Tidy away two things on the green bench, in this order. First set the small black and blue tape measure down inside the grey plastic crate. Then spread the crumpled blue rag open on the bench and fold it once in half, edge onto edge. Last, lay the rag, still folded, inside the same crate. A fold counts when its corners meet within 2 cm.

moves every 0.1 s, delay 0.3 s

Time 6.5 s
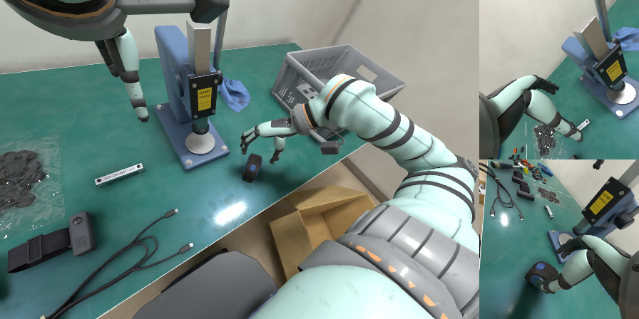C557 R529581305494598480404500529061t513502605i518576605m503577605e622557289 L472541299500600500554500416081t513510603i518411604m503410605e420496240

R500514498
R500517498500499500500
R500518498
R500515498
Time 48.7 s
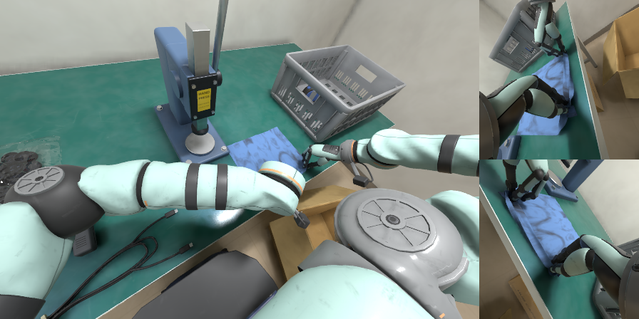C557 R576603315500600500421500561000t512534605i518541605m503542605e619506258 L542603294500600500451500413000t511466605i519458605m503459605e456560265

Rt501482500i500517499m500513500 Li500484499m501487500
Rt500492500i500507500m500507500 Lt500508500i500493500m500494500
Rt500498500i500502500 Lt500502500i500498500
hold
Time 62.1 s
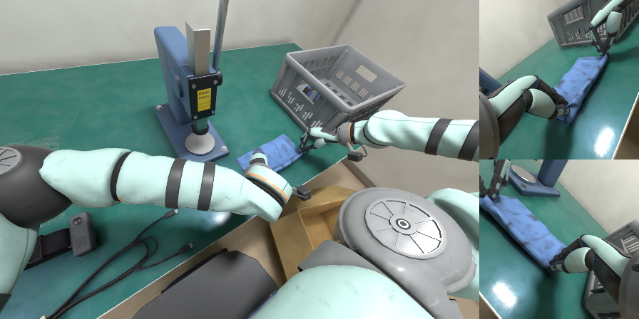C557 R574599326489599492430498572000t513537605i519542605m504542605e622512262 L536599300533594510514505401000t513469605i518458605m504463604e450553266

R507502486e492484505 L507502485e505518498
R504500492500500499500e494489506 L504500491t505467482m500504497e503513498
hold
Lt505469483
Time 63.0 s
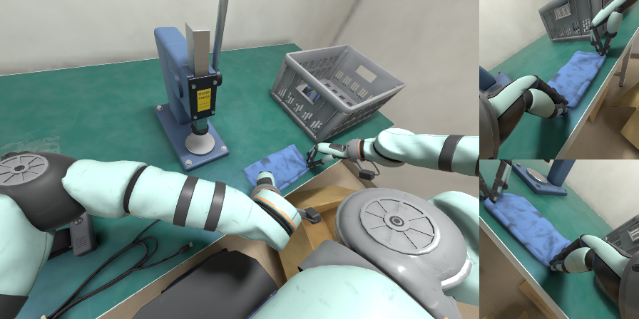C557 R579602316488599488430500571000t513537605i519542605m504542605e620508257 L541602290537593505513500401000t512465604i518457606m504466602e454555266

hold
Li496524487
hold
hold
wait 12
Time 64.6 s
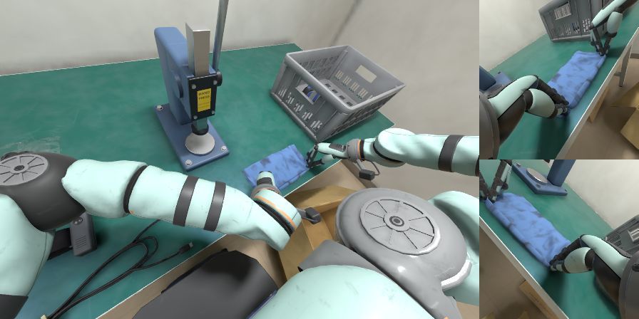C557 R579602316488599488430500571000t513537605i519542605m504542605e620508257 L541602290537593505513500401000t512465604i519459605m504466602e454555266

hold
hold
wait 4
L500499499
R500500499e504499507 L499500499e499498497
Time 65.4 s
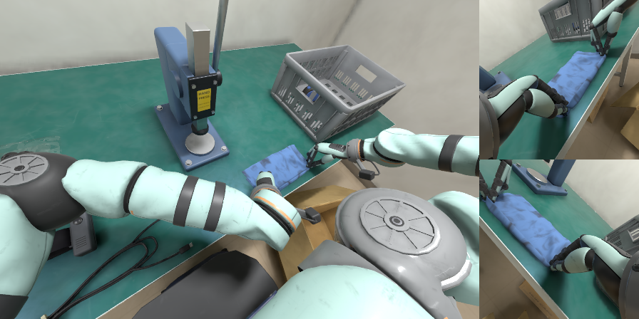C557 R579602316488599488430500571000t513537605i519542605m504542605e620508257 L541602290537593505513501401000t512465604i519459605m504466602e454555266

Re507497511 Le499494494
Re509495514 L500499498e500490492
Re509495516 Le501489491
Re509495516 Le501488490
Re508495516 Le502486490
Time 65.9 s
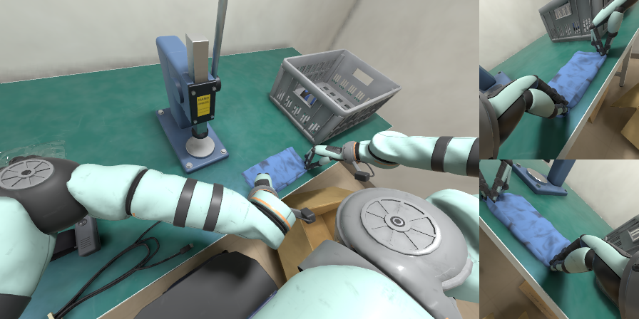C556 R578607318488599488430500571000t513537605i519542605m504542605e621512261 L540607292537593506514501401000t511465604i519459605m504466602e453558266

Re507495515 Le503486490
R500499498e506496514 Le503487490
Re505496512 L500499499e503488491
Re503497510 L499498499e503489493
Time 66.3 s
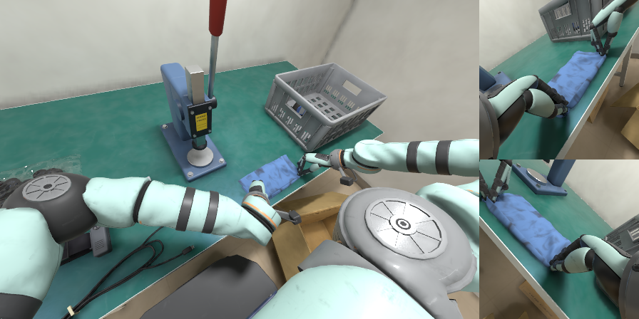C554 R574618324488599488429500570000t513537605i519542605m504542605e621520272 L536618298536593506515501401000t511465604i519459605m504466602e450563267

R500498499e502498507 Le502492495
Re501499505
hold
hold
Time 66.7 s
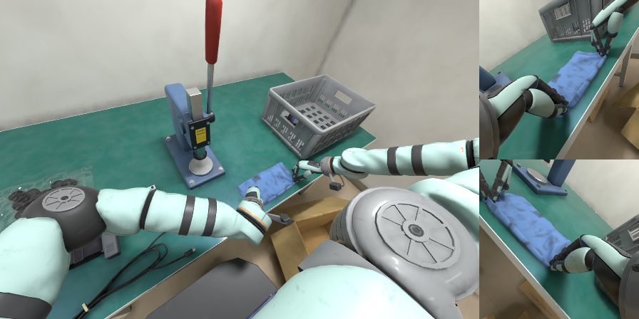C552 R570627329488599488429500570000t513537605i519542605m504542605e620528282 L532627303536593506515501401000t511465604i519459605m504466602e448567268

hold
hold
R502488497497501497500 L502488496496499499500e498501500
R504478493495502494500 L504478493492498498500
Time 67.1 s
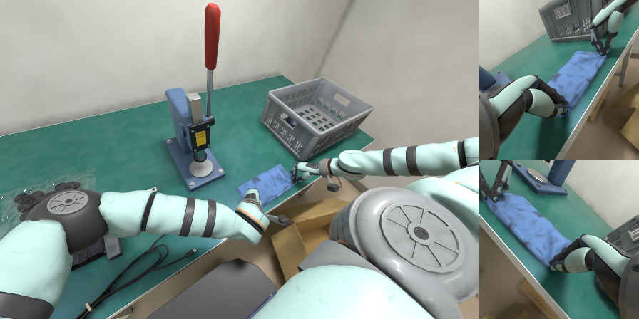C552 R570629330488599488429500570000t513537605i519542605m504542605e620529284 L532629304537593506515500401000t511465604i519459605m504466602e448567268

R504472490493502492500e487465500 L504472492490497498500
R505468489492502492500 L505468490488497498500e503474506
R506468488492502492500 L507468489489498497500e506462507
R507469487493502492500 L507469488490498498500e507460506
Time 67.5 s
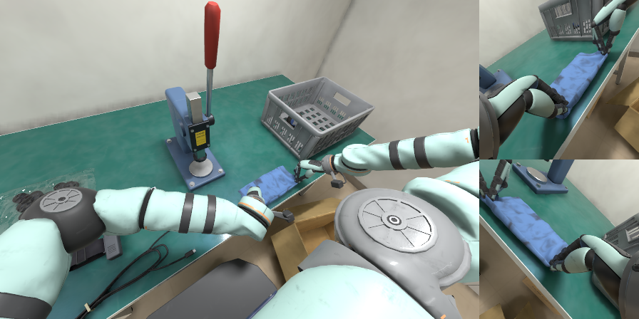C552 R571623327494598483430508571000t513537605i519542605m504542605e617522284 L533623302538592499517492402000t511465604i519459605m504466602e448567267

R508470486494502493500 L507470487491498499500e506478503
R508472486495501495500 L508473486493498499500e504494501
R506476488496501496500e496488480 L507478488495499499500e503502500
R505482491497501497500 L505483491497499499500e502506499
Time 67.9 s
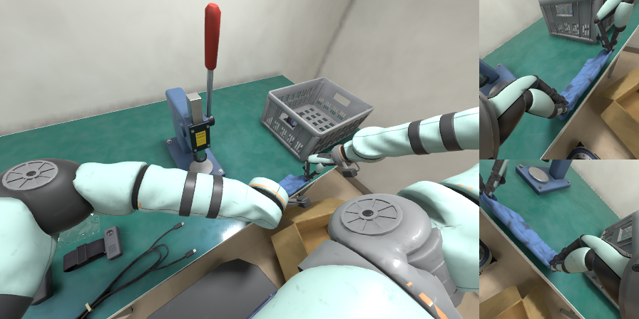C552 R575609322506596472435525572000t513537605i519542606m504542605e609504278 L537609296542590485521474406000t511465604i519459605m504466603e450551271

R503489495 L503490494498499499500e501506499
R501495497
hold
hold
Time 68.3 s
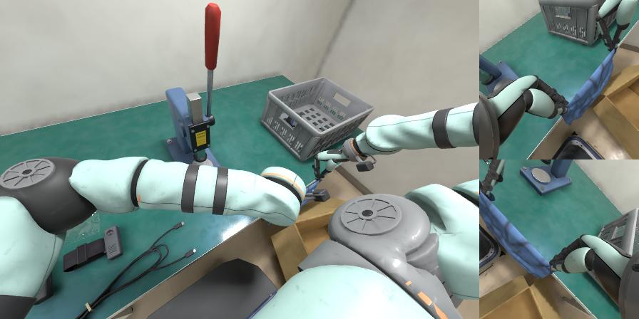C552 R577602318509594468437531571000t513537605i519542606m504542605e608500272 L539602293543588481522469407000t511465604i519459605m504466603e451552271

hold
hold
hold
hold
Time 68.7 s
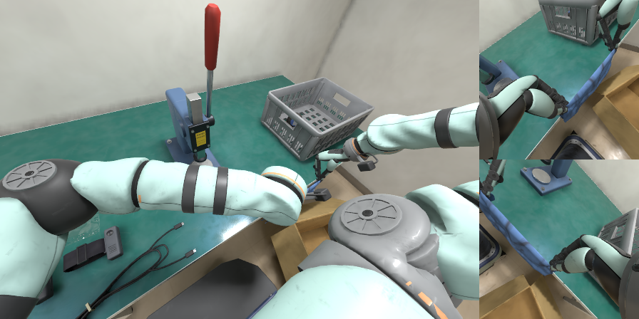C552 R578602318509594468437531571000t513537605i519542606m504542605e607500271 L539602293543588481522469408000t511465604i519459605m504466603e451553270

hold
hold
hold
hold
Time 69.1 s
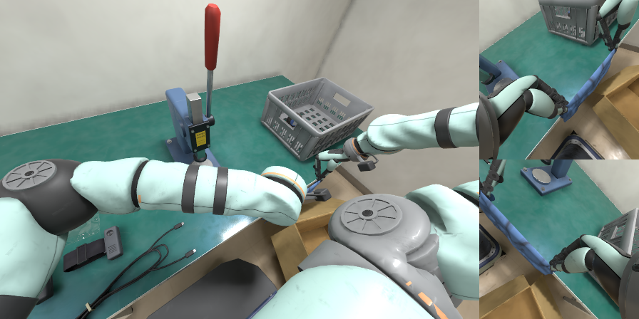C552 R578602318509594468437531571000t513537605i519542606m504542605e607500271 L539602293543588481522469408000t511465604i519459605m504466603e451553270

hold
hold
hold
hold
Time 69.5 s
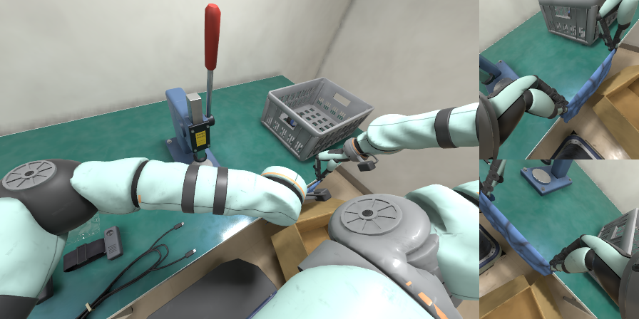C552 R578602318509594468437531571000t513537605i519542606m504542605e607500271 L539602293543588481522469408000t511465604i519459605m504466603e451553270

hold
hold
hold
hold
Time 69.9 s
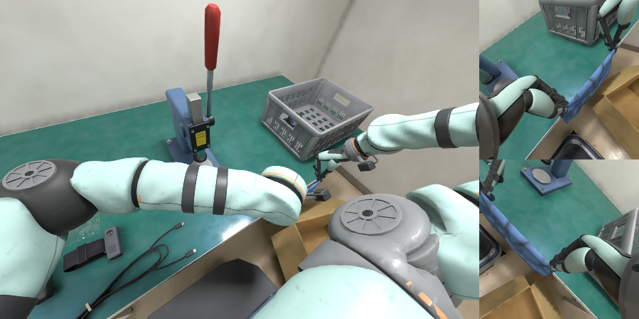C552 R578602318509594468437531571000t513537605i519542606m504542605e607500271 L539602293543588481522469408000t511465604i519459605m504466603e451553270

hold
hold
hold
hold
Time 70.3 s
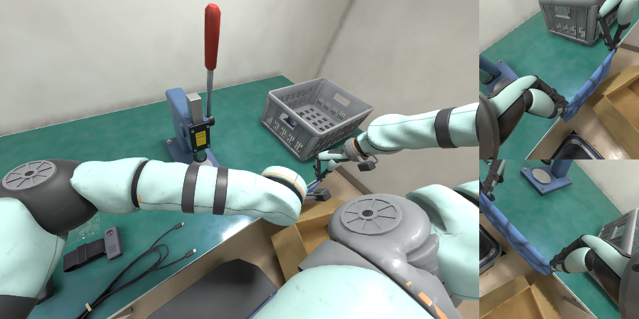C552 R578602318509594468437531571000t513537605i519542606m504542605e607500271 L539602293543588481522469408000t511465604i519459605m504466603e451553270

hold
R500509499 L500509498e502499500
R501520498 L500520498e503500500
R501526498 L500526499e503508500
R501528498 L500528498
R501529497 L500529497
